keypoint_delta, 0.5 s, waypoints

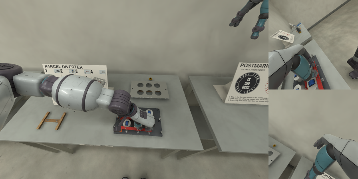R 492 170 502, 0 100 0, 4 0 100, 119, tips 21 -14 152, 30 130 154, 6 130 155. L 55 579 201, 0 100 0, -100 0 7, 5, tips 22 -41 153, 24 -76 155, 9 -56 79. Base. Head 3 50. Camera 661, 0 77 64, 100 0 0

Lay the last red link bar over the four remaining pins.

R500500500t500500500i500500500 L501506502505500497496500498t502488497i502511497m500500500 B500500500
